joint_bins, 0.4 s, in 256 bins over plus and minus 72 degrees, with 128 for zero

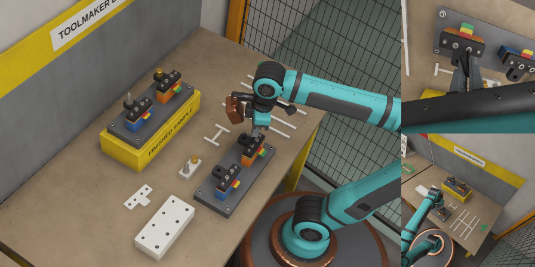R joints -8 -32 120 -1 91 -14, 332 37 163, 3 -1 -100, -38 92 -2, 6. Camera 147 1043 1292, 22 -62 -76, -91 -41 7

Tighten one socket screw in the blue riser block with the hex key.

128 128 128 128 128 115 0
